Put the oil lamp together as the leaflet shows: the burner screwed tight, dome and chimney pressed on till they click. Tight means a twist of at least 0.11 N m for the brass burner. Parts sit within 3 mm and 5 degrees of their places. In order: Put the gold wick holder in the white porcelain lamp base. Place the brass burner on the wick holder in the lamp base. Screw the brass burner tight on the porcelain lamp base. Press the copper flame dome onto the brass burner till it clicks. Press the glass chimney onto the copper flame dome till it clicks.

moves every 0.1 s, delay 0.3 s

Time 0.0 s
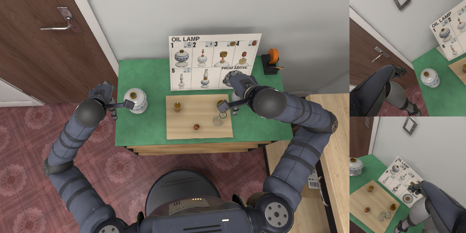C574 R544663315500600500483500598096t515488623i521606624m504606625r487607622l472604602e614661291 L439679315500600500518500402096t515512623i521394624m504394625r487393622l472396602e394685257

hold
R500498500 L500498500
R500494500e500494500 L500494500e500494500
R500488500e500488500 L500488500e500488499
R500482499e500482500 L500482499e500482499
R500478499e500478500 L500478499e500478500
R500474499e499475501 L500474500e500475502
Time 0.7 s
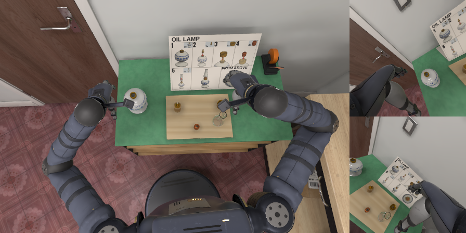C574 R544660315500600500483500598096t515488623i521606624m504606625r487607622l472604602e614658291 L439676315500600500518500402096t515512623i521394624m504394625r487393622l472396602e395682257

R500475500e498477501 L500475500e501476502
R500477500e499478501 L500477500e501478501
R500478500e500478500 L500478500e500478500
R500479500e500478500 L500479500e500479500
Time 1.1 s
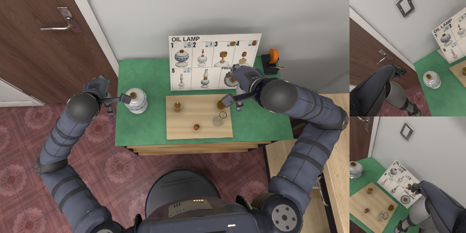C574 R544650315500600500482500598096t515488623i521606624m504606625r487607622l472604602e613651291 L439667315500600500518500402096t515512623i521394624m504394625r487393622l472396602e395675258

R500479500e500479500 L500479499e500479500
R500479500e500479500 L500479500e500479500
R500478500e500479500 L500478500e500478500
R500478500e500478500 L500478500e500478500
